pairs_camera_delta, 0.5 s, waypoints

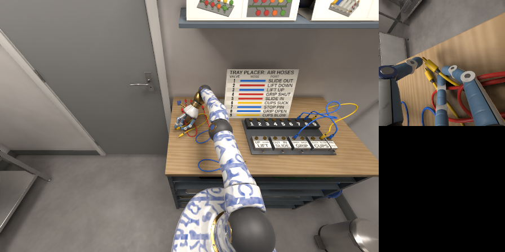R -49 6 923, -54 80 26, 55 10 83, 29, tips 0 -49 146, 8 4 147, -8 4 147. Base. Head 0 50. Camera 733, 0 -64 -77

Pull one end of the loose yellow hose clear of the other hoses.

position x=+0 y=+3 z=-1 rotation rx=-0.7 ry=-0.5 rz=+0.4 grip=-1 thumb thumb_x=+0 thumb_y=+0 thumb_z=+0 index index_x=-1 index_y=+0 index_z=+0 middle middle_x=+1 middle_y=-1 middle_z=-1 | base forward=+0 left=+0 turn_left=+0.0
